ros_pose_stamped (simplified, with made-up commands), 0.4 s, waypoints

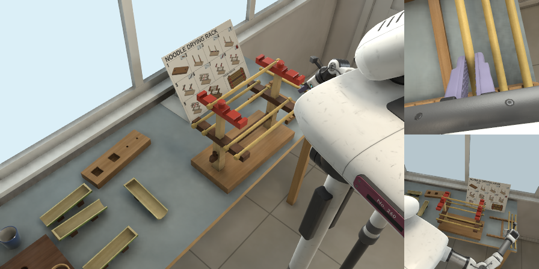R 770 -386 53, 54 18 -82, 32 -95 1, 11. Base. Camera -159 610 1100, 61 -32 -72, -47 -88 0
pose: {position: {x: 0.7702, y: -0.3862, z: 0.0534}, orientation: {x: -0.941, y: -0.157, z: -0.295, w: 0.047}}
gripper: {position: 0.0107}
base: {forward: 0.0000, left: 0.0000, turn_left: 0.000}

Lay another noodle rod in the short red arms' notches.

pose: {position: {x: 0.7549, y: -0.3384, z: 0.2030}, orientation: {x: -0.935, y: -0.184, z: -0.297, w: 0.057}}
gripper: {position: 0.0000}
base: {forward: -0.0001, left: 0.0000, turn_left: 0.000}
